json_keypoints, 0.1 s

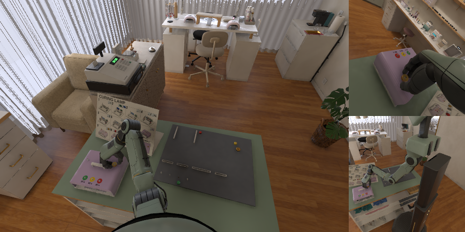R 596 225 109, 0 3 -100, -15 99 3, 26, tips 19 34 149, 31 79 150, 8 78 150, -13 49 80. Base. Camera 112 -13 921, 69 -11 -72, -16 -99 0
{"arm": {"points": [595.9, 221.5, 228.8, 599.3, 202.9, 108.1, 592.7, 248.1, 109.6], "thumb": [19.4, 33.6, 149.0], "index": [31.1, 78.6, 149.6], "middle": [7.8, 78.3, 149.7], "ring": [-13.4, 48.7, 79.6]}, "base": [0.0, 0.0, 0.000]}

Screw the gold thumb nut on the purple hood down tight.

{"arm": {"points": [594.7, 221.5, 229.1, 597.4, 202.9, 108.5, 590.7, 247.9, 110.0], "thumb": [19.4, 33.7, 149.1], "index": [31.1, 77.9, 149.6], "middle": [8.0, 78.1, 149.8], "ring": [-13.4, 48.6, 79.0]}, "base": [0.1, 0.0, 0.000]}
